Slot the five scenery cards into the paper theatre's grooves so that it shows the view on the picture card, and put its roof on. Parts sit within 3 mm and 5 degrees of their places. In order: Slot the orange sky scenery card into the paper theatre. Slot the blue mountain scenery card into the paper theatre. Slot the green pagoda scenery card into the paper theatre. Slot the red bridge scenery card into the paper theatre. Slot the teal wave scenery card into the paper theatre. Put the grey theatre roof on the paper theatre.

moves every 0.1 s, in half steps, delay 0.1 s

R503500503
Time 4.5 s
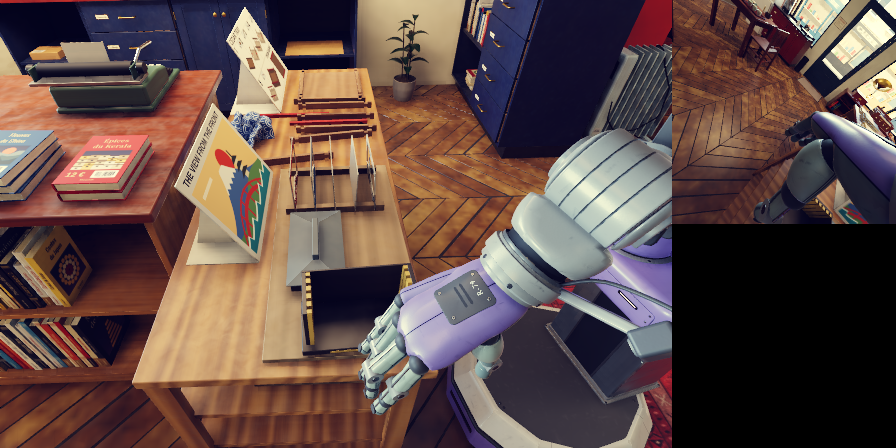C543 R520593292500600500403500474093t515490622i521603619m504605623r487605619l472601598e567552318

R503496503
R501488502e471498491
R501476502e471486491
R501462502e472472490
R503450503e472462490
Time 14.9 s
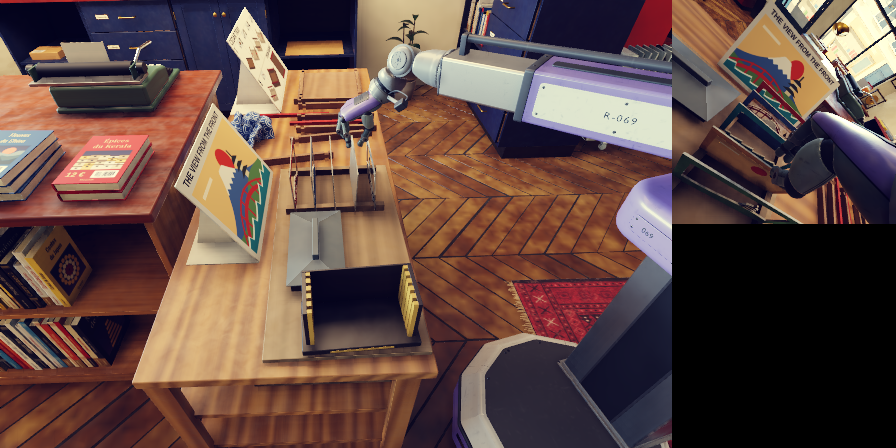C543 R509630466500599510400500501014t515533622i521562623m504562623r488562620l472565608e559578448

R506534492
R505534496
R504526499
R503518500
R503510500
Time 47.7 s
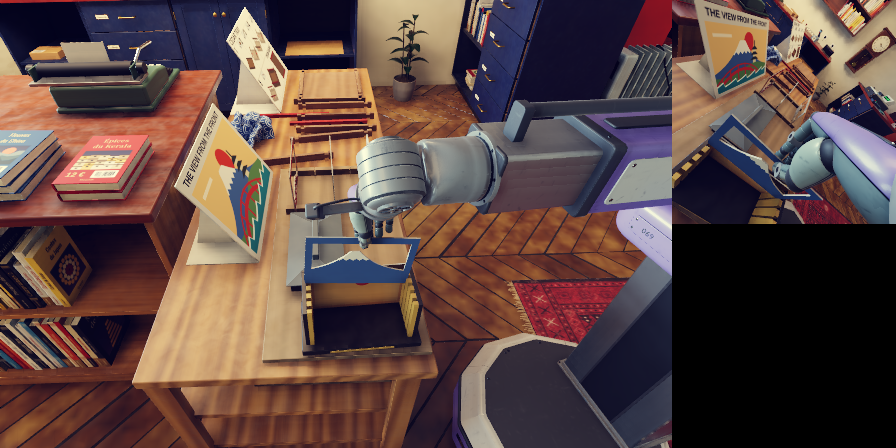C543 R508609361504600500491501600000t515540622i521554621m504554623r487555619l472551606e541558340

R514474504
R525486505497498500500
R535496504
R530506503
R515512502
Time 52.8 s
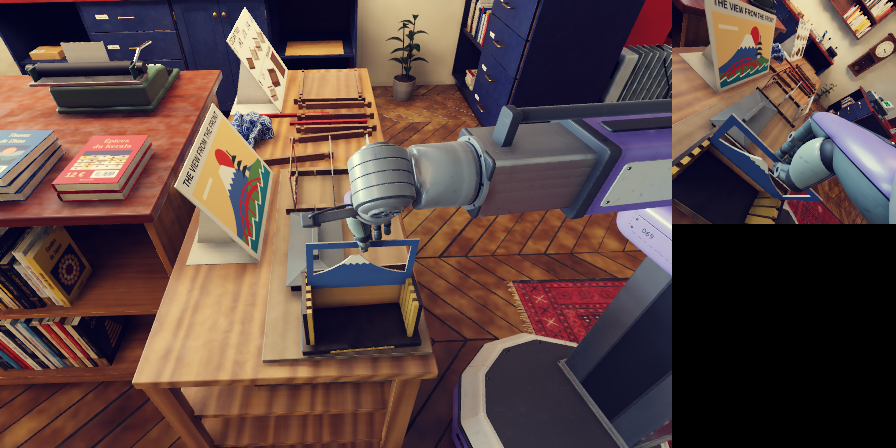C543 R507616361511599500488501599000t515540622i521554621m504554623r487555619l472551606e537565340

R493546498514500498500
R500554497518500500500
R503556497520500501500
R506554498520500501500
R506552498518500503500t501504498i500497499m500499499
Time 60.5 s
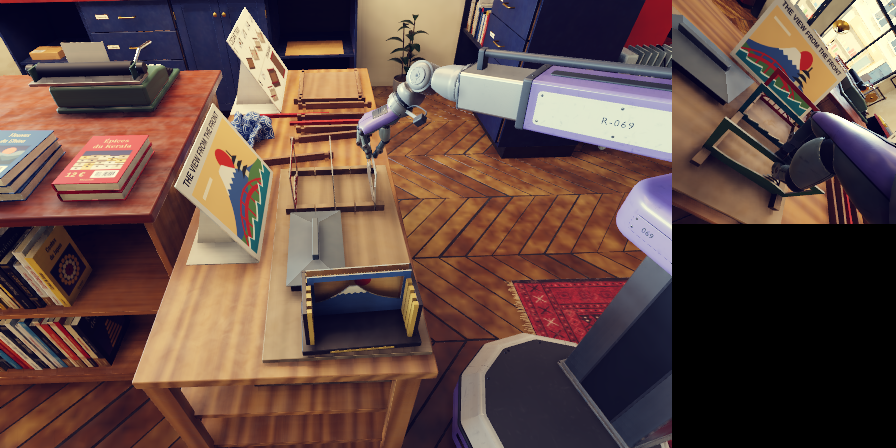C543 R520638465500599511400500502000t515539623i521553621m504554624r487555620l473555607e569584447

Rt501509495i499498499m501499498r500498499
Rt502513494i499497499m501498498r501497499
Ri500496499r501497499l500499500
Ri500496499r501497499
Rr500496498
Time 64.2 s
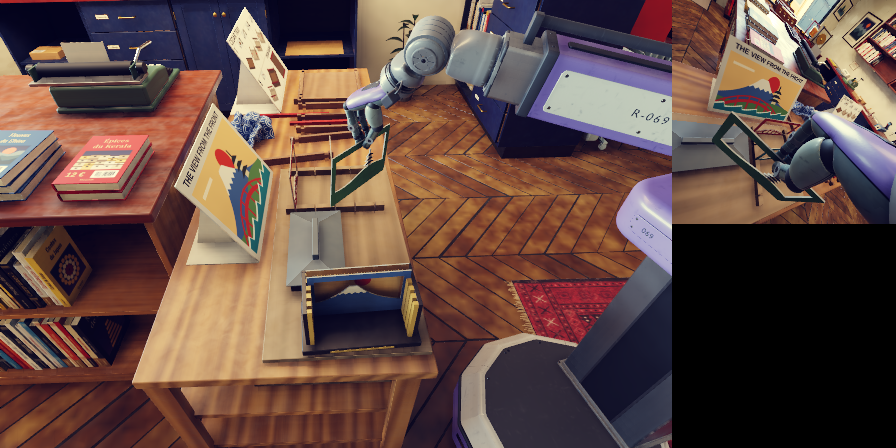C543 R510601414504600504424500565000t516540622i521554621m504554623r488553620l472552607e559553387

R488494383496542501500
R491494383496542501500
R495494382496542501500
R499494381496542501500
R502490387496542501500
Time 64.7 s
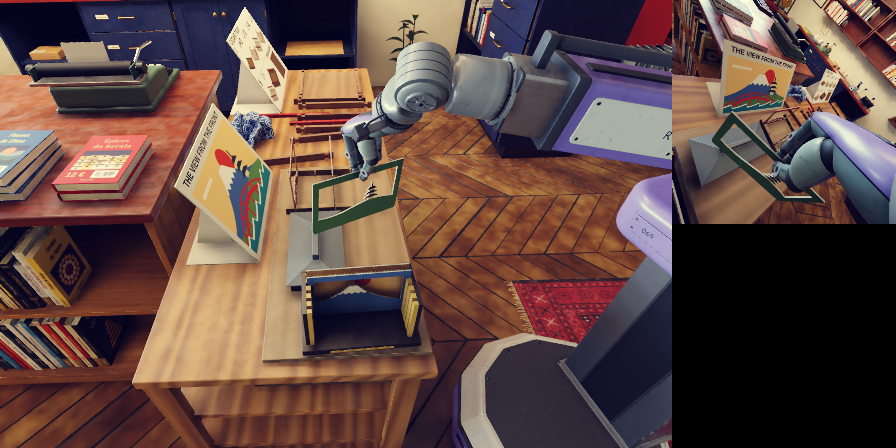C543 R508599385503600501451501587000t516540622i521554621m504554623r488553620l472552607e552552360

R503488394494540500500
R503492407494534500500
R504500419496528498500
R504510438496522498500t499504498m499500500r500499499
R502516453496516498500
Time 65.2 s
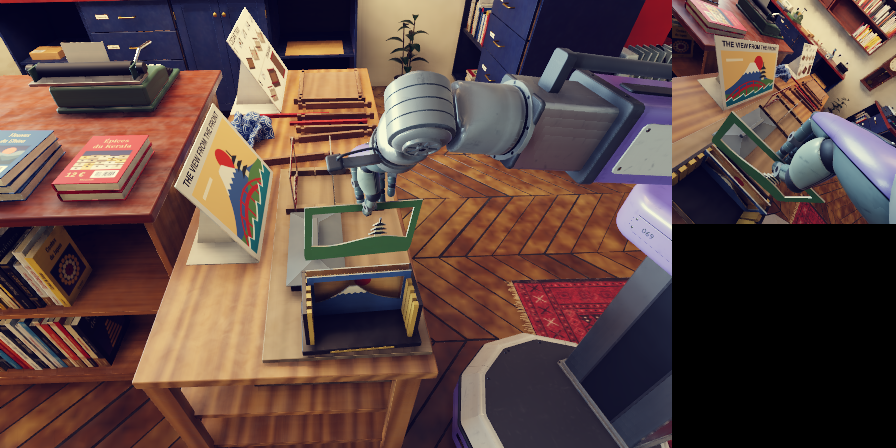C543 R509598362502600498478502598000t516540622i521554621m504554623r488553620l472552607e546550341

R500520476497510500500
R501518489i500496499m501499499r500501500
R500516500
R500512503
R500510503
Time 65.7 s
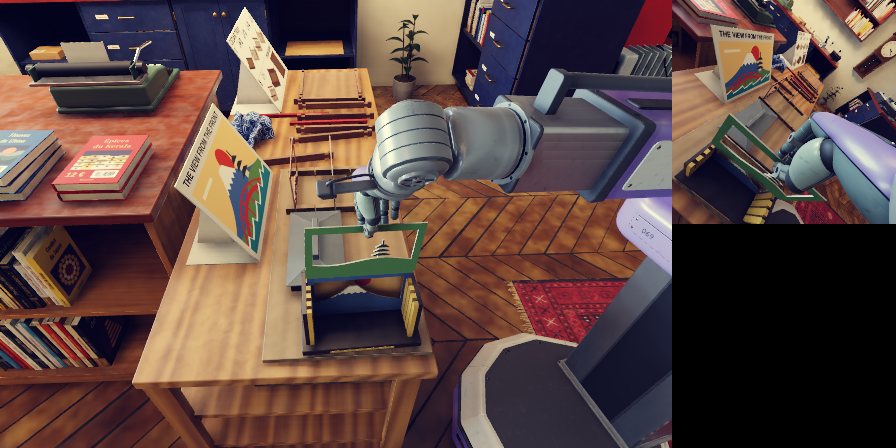C543 R509602356502600497484503599000t515539622i521553621m504554622r487553619l472552607e544553338

R501508502t500505499i500498500l500499500
R501506502
R501506502
hold
hold
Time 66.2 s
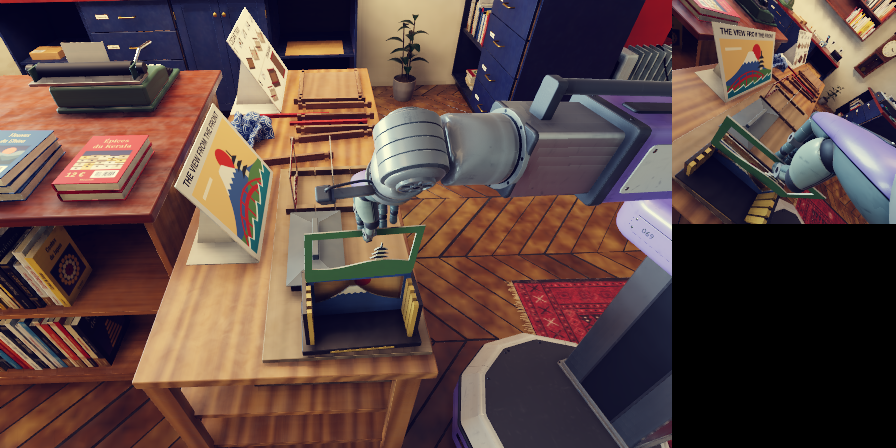C543 R509603356502600497484504599000t515539622i521553621m504554622r487554619l472551606e544554338

hold
hold
hold
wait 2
R501502504t501505498
hold
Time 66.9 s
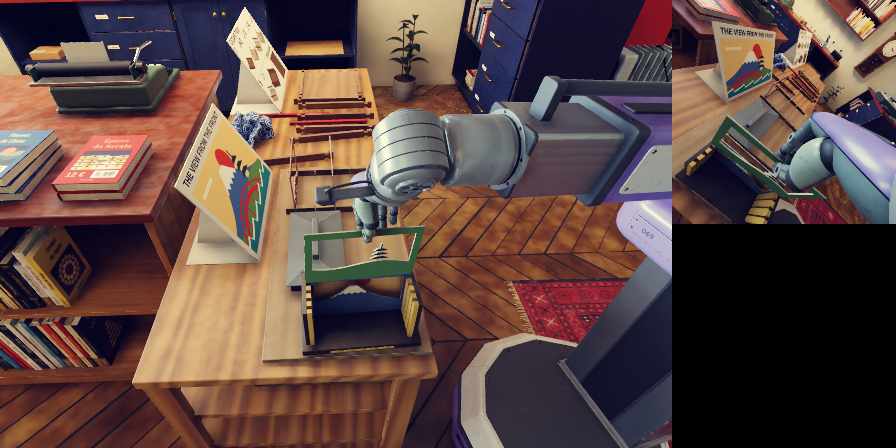C543 R509603357502600497484504599000t515539622i521553621m504554622r487554619l472551606e544554338

hold
hold
R501504502497504500500
R501508504496506501500
R502512506494508502500
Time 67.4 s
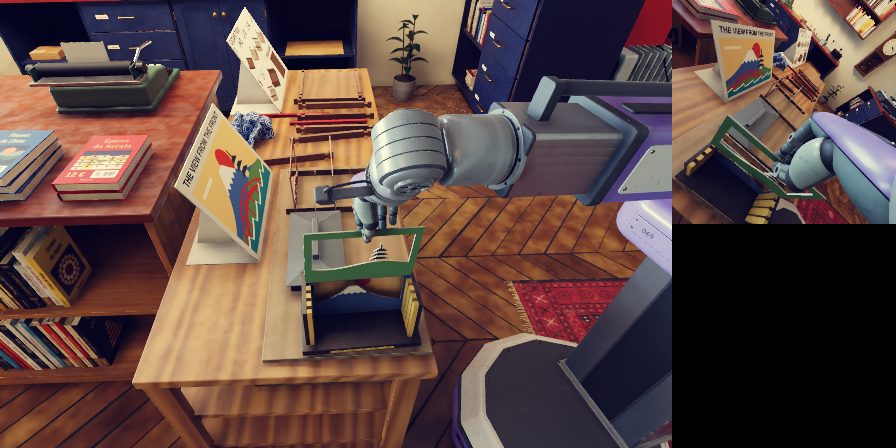C543 R509604357502600495486505599000t515539622i521554621m504554622r487554619l472551606e544554338

R502514506494508502500
R501514504
R501512502498504501500
R501508502
hold
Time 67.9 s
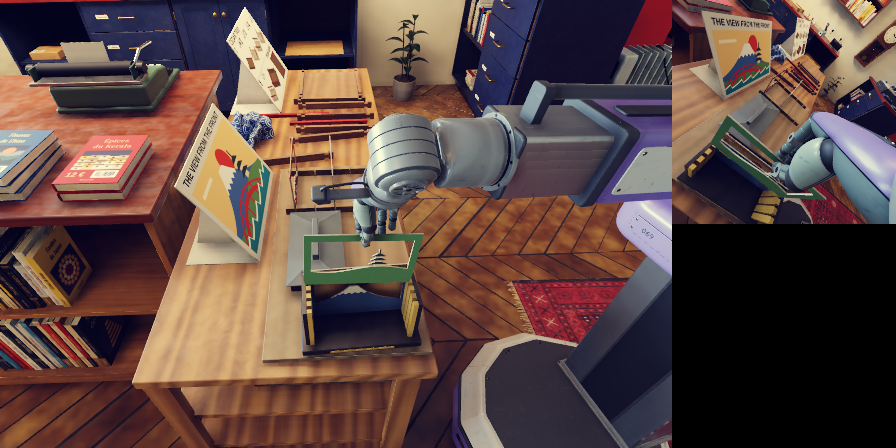C543 R509607357500600493490507599000t515539622i521554621m504554622r487554619l472551606e543556340

R503502503
hold
hold
hold
R501502502500498500500
R501504502
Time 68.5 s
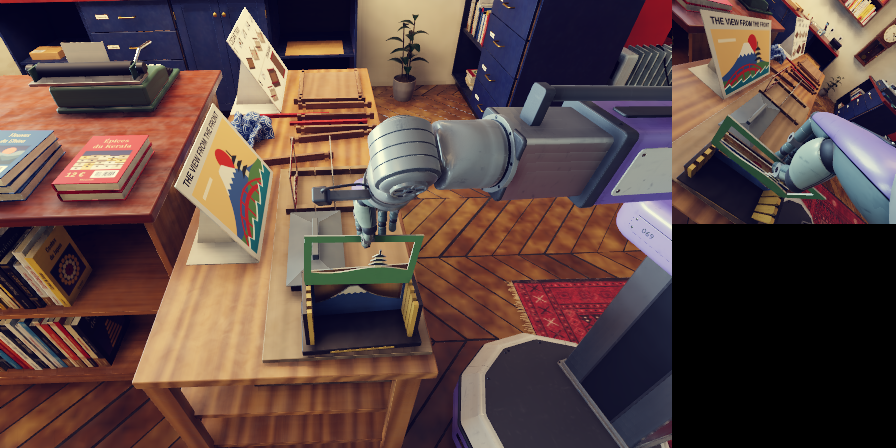C543 R509607357500600493490507599000t515539622i521554621m504554622r487554619l472551606e544557340

R504512502498498501500
R507518502
R510518502500500503500
R511514501
R513510499
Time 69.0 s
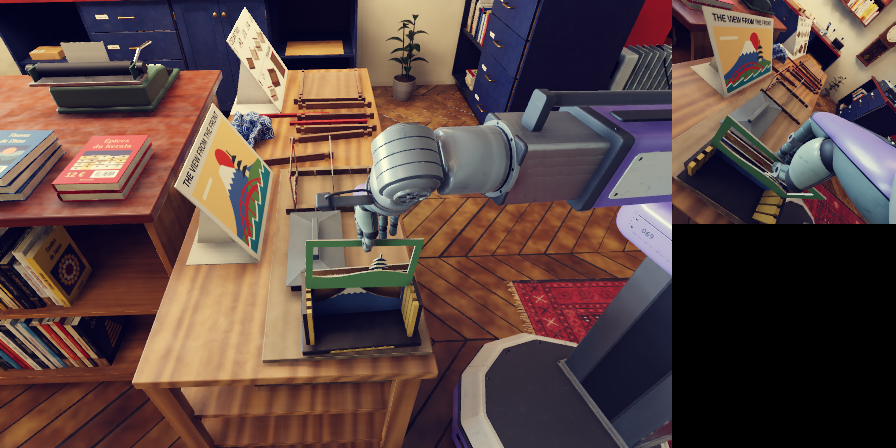C543 R510610357499600492489507599000t515539622i521554621m504554622r487554619l472551606e546559340

R511506501
R507504502
hold
hold
hold
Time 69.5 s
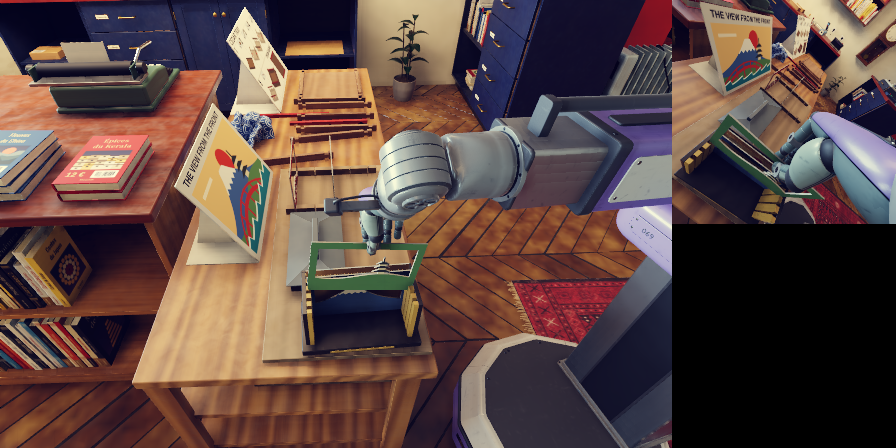C543 R511612357499600493489507599000t515539622i521554621m504554622r487554619l472551606e547560340

hold
R501498502
R498502501500500494500
R493506501501500492500
R490512501501500492500
R493514501501500492500
R496514501
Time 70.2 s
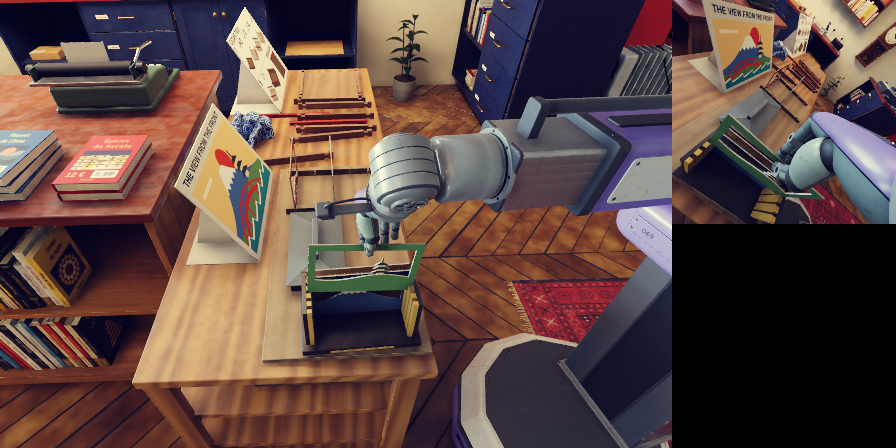C543 R510613357504600493490507599000t515539622i521554621m504554622r487554619l472551606e542561339

R496512501500500494500
hold
hold
hold
R498512501503500497500
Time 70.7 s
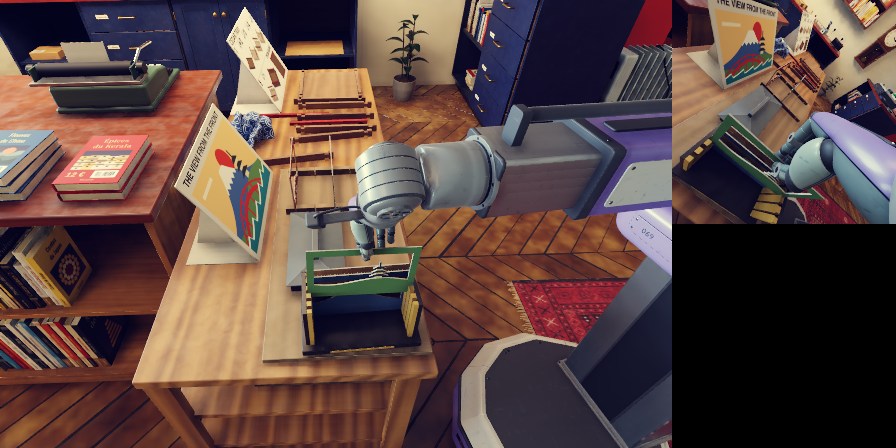C543 R509615357507600493490507599000t515539622i521554621m504554622r487554619l472551606e540562339

R494524500506500495500
R494536500513500494500
R497542500517500495500
R502550499521500500500
R504552499523500502500
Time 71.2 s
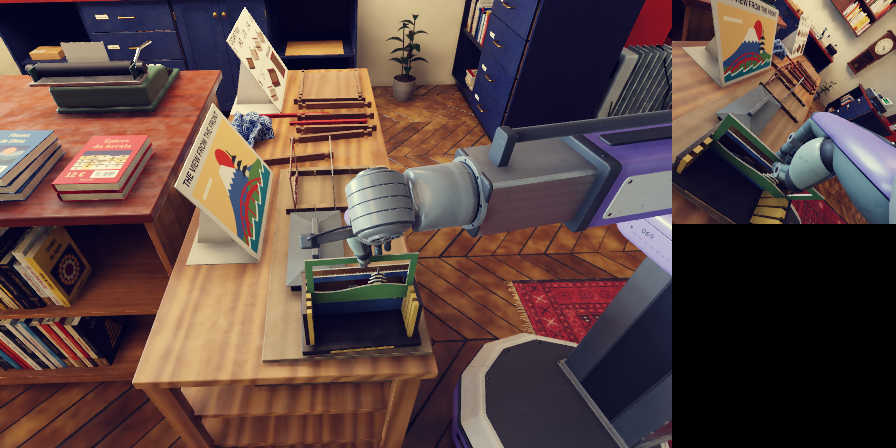C543 R508622357510599503490499599000t515539622i521554621m504554622r487554619l472551606e537572334

R503552497523500502500
R500548497523498502500t501504498
R500540497520500501500t500501500i500499500m499500500
R500530497517500501500t499500500i500501500m500501500r500501500
R500520497511500501500t500499500l500501500
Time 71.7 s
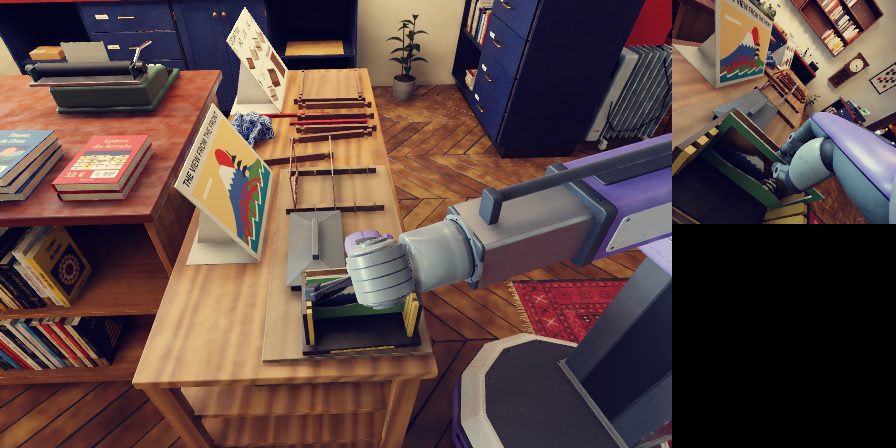C543 R508633357509597521490480598001t515538622i521554621m504554622r487554619l472551606e537585327

R502514499i500501500m501501500r500501500l500502500
R502508499503500500500i500501500m500502500r500501500
Rt500498500i500502501m500504501r500503500l500503501
R501502502m500505501r500502500
Rt500499500
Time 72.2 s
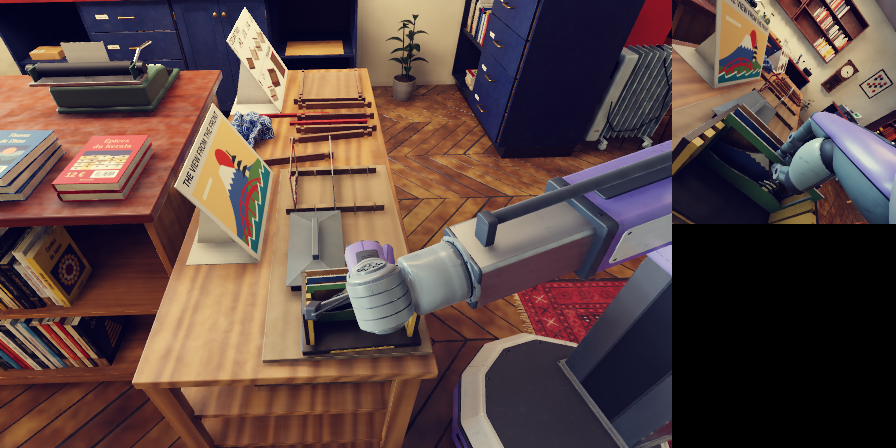C543 R508635356509596525490476597004t515537622i521556621m505555622r487557619l472554607e537588326

Rm500505501
hold
R501496502m500506502
R500486500
R500466500t500497500i500504501m500509502r500504500l500503500
R500446500i500505501m499509502r500505500l500507501
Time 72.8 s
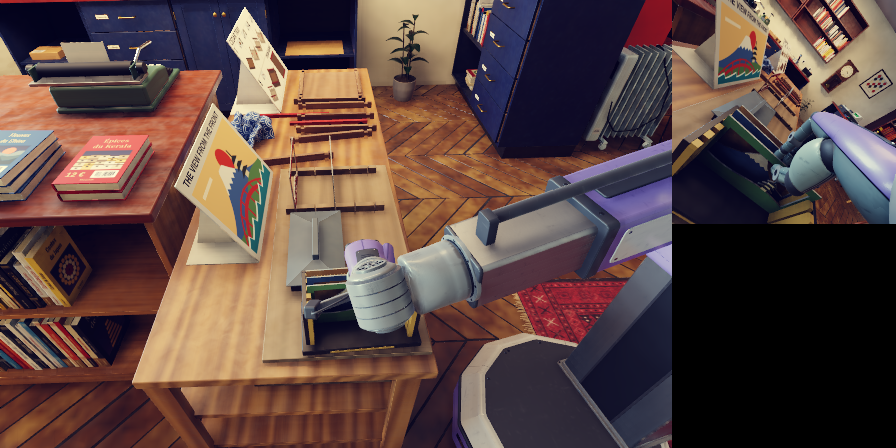C543 R508632356509596525490476597009t515535622i521558622m505561623r487558619l472555607e537585325

R498440504500496500500m499503500l501506500
R493446517500492500500m500498500l501505500
R487464540499484498500i500501500m500497499l500504500
R480480568496474498500
R474494592495466497500m500499500
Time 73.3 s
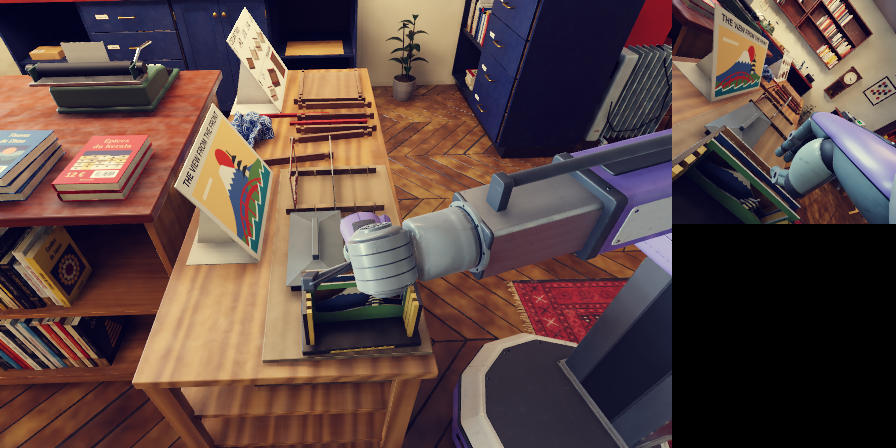C543 R505621362507597524480478595014t515533622i521562623m504563623r487562619l473564608e538576332

R469498604495462494500
R466500610496458495500
R466502610495458497500
R466504610495458497500
R466502613495456497500
